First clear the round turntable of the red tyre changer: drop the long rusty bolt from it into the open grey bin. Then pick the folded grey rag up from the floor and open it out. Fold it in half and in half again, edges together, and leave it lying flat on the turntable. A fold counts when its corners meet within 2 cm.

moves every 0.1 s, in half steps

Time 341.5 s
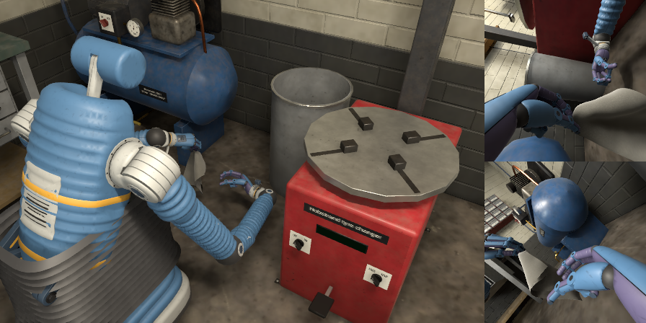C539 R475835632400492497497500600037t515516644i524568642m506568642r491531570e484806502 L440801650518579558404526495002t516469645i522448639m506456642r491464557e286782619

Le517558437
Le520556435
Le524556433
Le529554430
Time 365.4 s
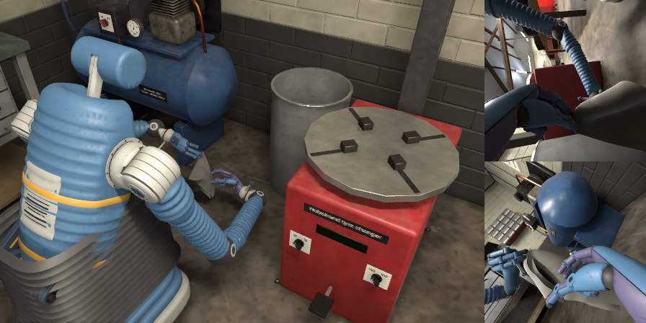C539 R463830630405471486485501599044t515512644i524571642m506571642r491531570e478809505 L448799640576560525454521586002t516469645i522448639m506456642r491464557e280766631

R476488507499474505500
R474490503499476505500
R477490500499482505500
R475488496499490503500
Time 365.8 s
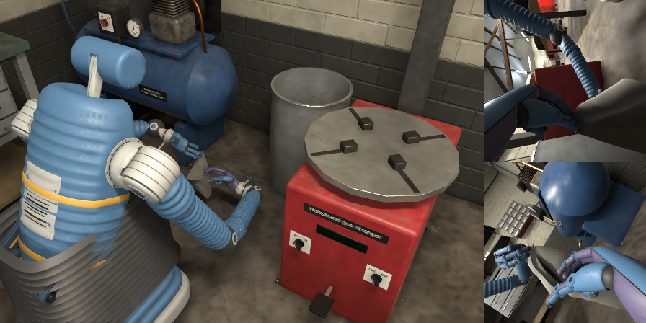C539 R459828631410466471469501595044t514512644i524570642m506571642r491531570e478805514 L448799640576560525454521586002t516469645i522448639m506456642r491464557e280766631

R474486492
R473486490
R478488490
R480488493t501500500
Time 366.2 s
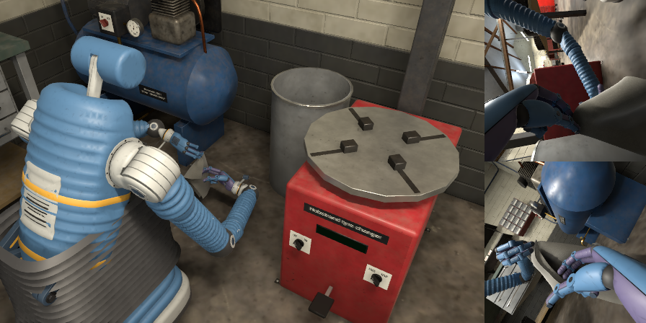C539 R453826629411466469467501594044t514512644i524570642m506571642r491531570e476807511 L448799640576560525454521586002t516469645i522448639m506456642r491464557e280766631

R485490495
R489492497
hold
R499494498
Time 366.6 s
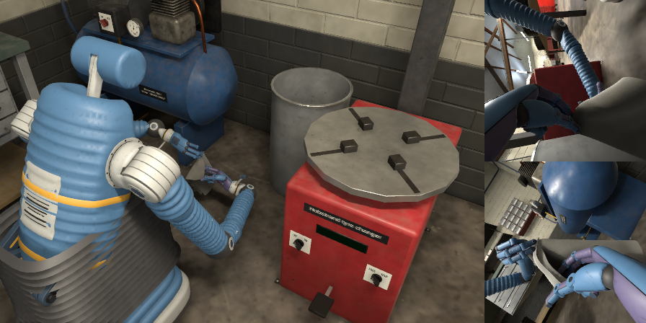C539 R451825629411466470467501595044t515512644i524570642m506571642r491531570e475808510 L448799640576560525454521586002t516469645i522448639m506456642r491464557e280766631

hold
hold
hold
hold
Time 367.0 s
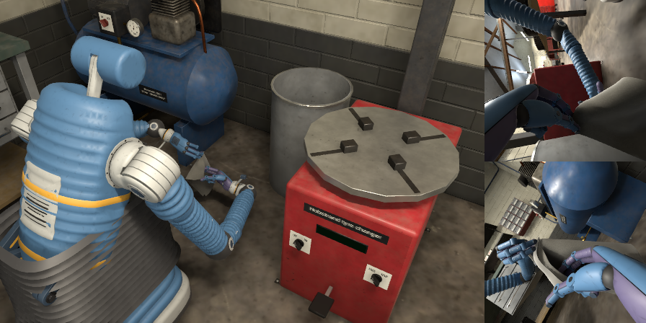C539 R451825628411466470467501595044t515512644i524570642m506571642r491531570e475808509 L448799640576560525454521586002t516469645i522448639m506456642r491464557e280766631

hold
hold
hold
hold
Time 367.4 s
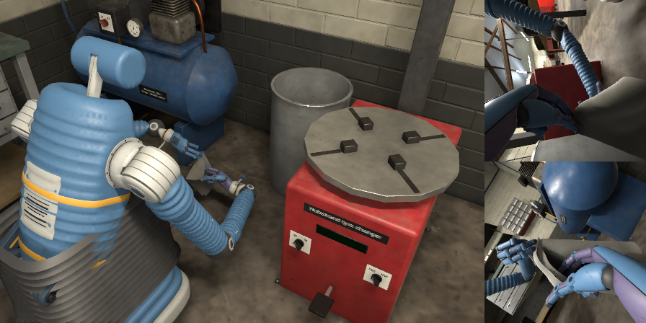C539 R451825628411466470467501595044t515512644i524570642m506571642r491531570e475808509 L448799640576560525454521586002t516469645i522448639m506456642r491464557e280766631

hold
hold
hold
hold
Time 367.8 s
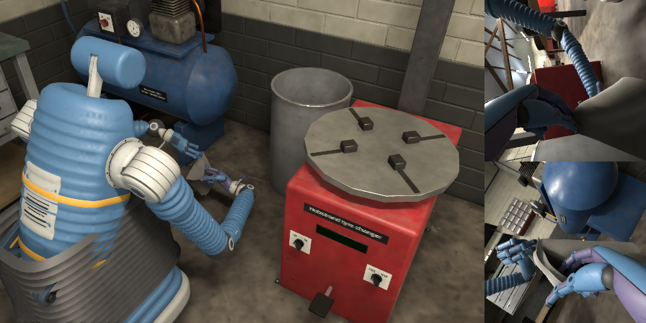C539 R451825628411466470467501595044t515512644i524570642m506571642r491531570e475808509 L448799640576560525454521586002t516469645i522448639m506456642r491464557e280766631

hold
Rt500502500i500499500m500498500
Rt500505500i500495500m500495500
Rt500508500i500492500m500492500
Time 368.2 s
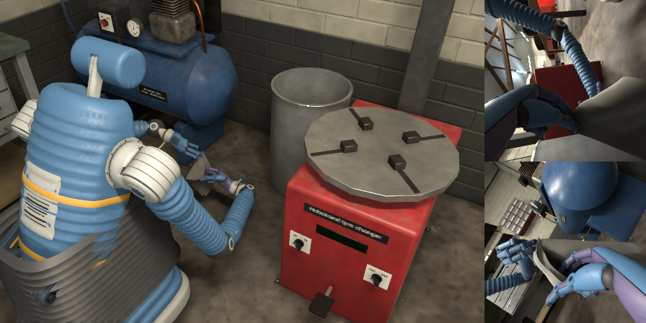C539 R451825628411466470467501595040t515514644i524569642m506569642r491531570e475808509 L448799640576560525454521586002t516469645i522448639m506456642r491464557e280766631

Rt500505500i500494500m500495500
Rt499505500i500496500m500495500
Rt500504500i500499500m500498499
Rt500516500i499494498m500493497r500501498
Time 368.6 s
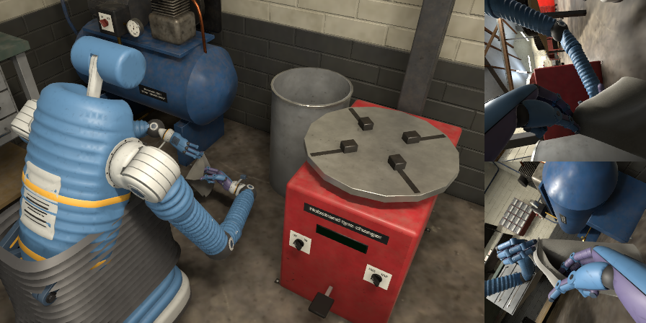C539 R451825628411466470467501595026t515521644i524562642m506562642r491531570e475808509 L448799640576560525454521586002t516469645i522448639m506456642r491464557e280766631

Rt500502500i500498500m500498500r500500501
Rt500508500i500496499m500496499r500500499
Rt500493500i501501502m500502502r500499501
hold
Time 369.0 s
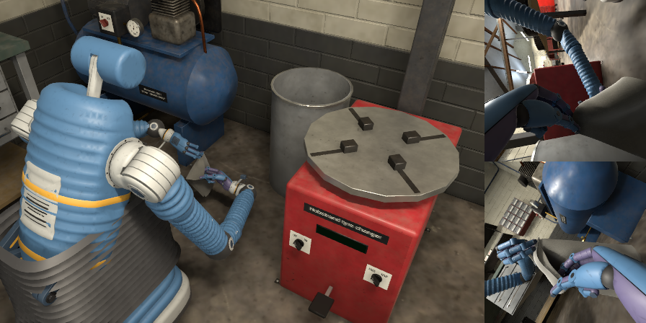C539 R451825628411466470467501595015t515529645i524559641m506558641r491531569e475808509 L448799640576560525454521586002t516469645i522448639m506456642r491464557e280766631

R499498498i500501501r500500501
R495498496
R493496495
R493494495
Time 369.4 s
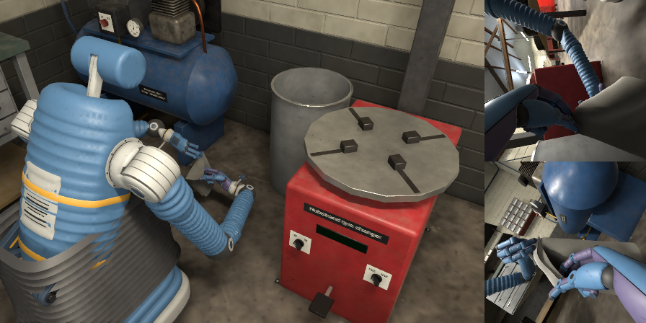C539 R450825628411466470467501595022t515523645i524560642m506560642r491531570e475808509 L448799640576560525454521586002t516469645i522448639m506456642r491464557e280766631

R495494496
R495496496
hold
hold
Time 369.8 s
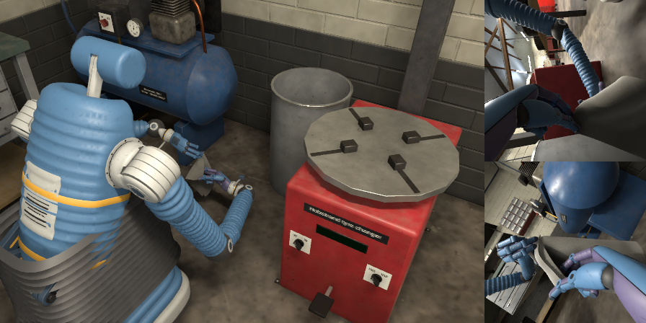C539 R449825627411466470467501595022t515523645i524560642m506560642r491531570e474809508 L448799640576560525454521586002t516469645i522448639m506456642r491464557e280766631

hold
hold
hold
hold
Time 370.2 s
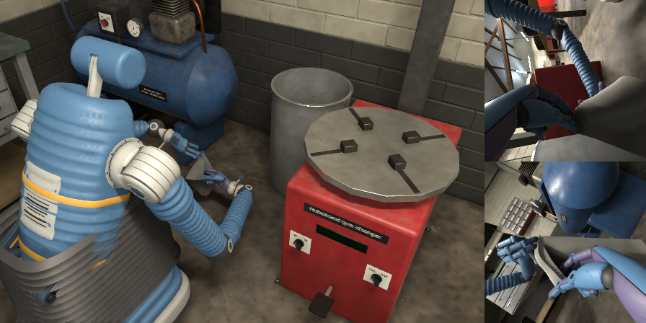C539 R449825627411466470467501595022t515523645i524560642m506560642r491531570e474809508 L448799640576560525454521586002t516469645i522448639m506456642r491464557e280766631

hold
hold
hold
hold
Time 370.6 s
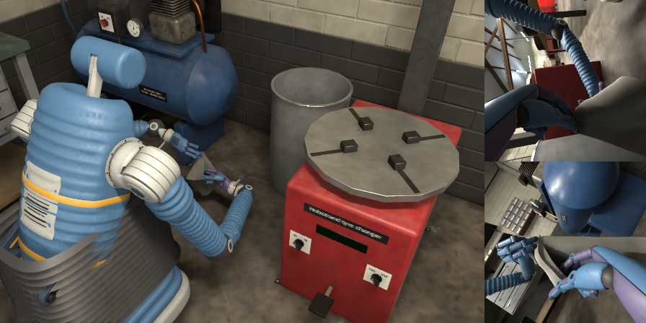C539 R449825627411466470467501595022t515523645i524560642m506560642r491531570e474809508 L448799640576560525454521586002t516469645i522448639m506456642r491464557e280766631

hold
hold
hold
hold
hold
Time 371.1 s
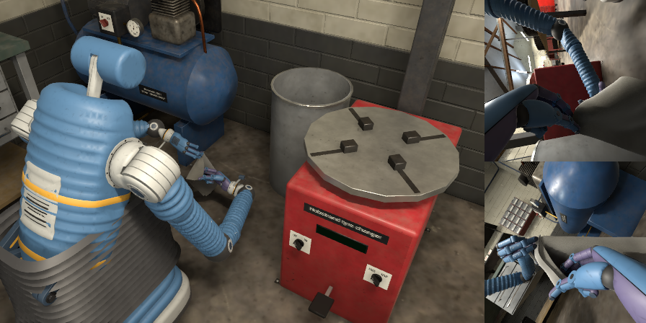C539 R449825627411466470467501595022t515523645i524560642m506560642r491531570e474809508 L448799640576560525454521586002t516469645i522448639m506456642r491464557e280766631

hold
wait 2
Ri500499500
R500496496t500503500i500496500m500496500
R500496493t500504500i500495500m500495500
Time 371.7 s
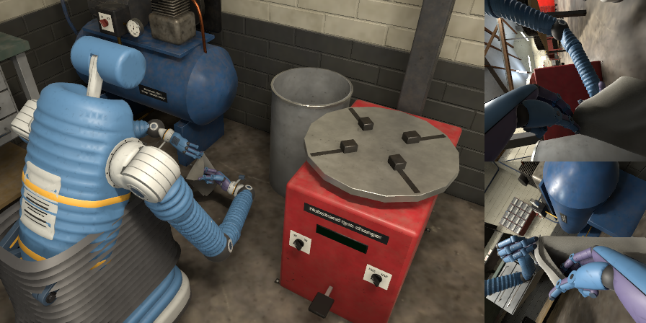C539 R449825627411466470467501595021t515523645i524558642m506559642r491531570e474809508 L448799640576560525454521586002t516469645i522448639m506456642r491464557e280766631

R499496491i500495500m500495500
R499496491t500504500i500495500m500495500
Ri500495500m500495500
R502498496t500503500i500494500m500495500
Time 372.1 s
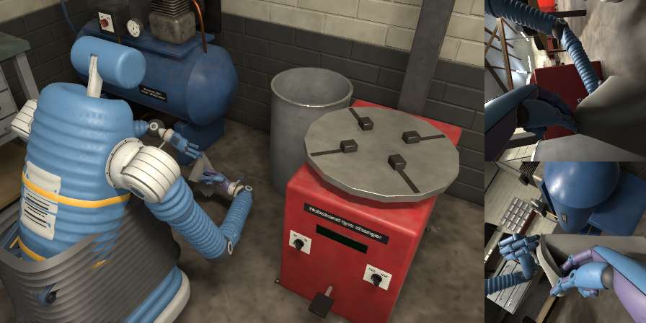C539 R449825626411466470467501595009t515528645i524552643m506552642r491531570e474809506 L448799640576560525454521586002t516469645i522448639m506456642r491464557e280766631

Rt500503499i500494500m500495500
Ri500494499m500495499
Rt500504499i499493499m500495500
Rt500505500i499492499m500495500
